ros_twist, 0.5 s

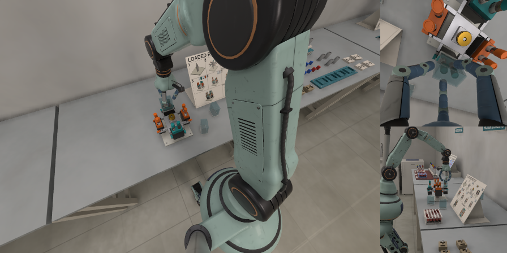R 472 99 183, 0 4 -100, 3 100 4, 45, tips 0 -29 145, 28 15 146, -28 15 146. Base. Camera 32 182 665, 45 -21 -87, -42 -91 0

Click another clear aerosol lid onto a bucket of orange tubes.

twist: {linear: {x: 0.000, y: 0.000, z: 0.004}, angular: {x: 0.00, y: 0.00, z: 0.00}}
gripper: {position: 0.055}
thumb: {thumb_x: 0.000, thumb_y: -0.003, thumb_z: 0.001}
index: {index_x: 0.000, index_y: 0.000, index_z: 0.000}
middle: {middle_x: 0.000, middle_y: 0.000, middle_z: 0.000}
cmd_vel: {linear: {x: 0.000, y: 0.000}, angular: {z: 0.000}}
